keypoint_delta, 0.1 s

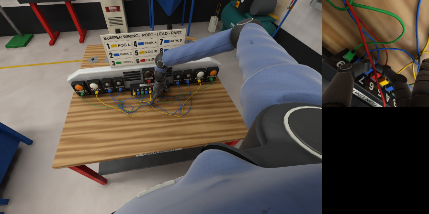R -13 853 775, -3 97 23, -66 15 -73, 57, tips 0 -13 177, 15 125 157, -15 9 178. Base. Head -30 53. Camera 1752, 0 80 60, 100 0 0

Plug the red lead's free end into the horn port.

R501500500492503492508499509t500512495i500501499m500502500 B500500500
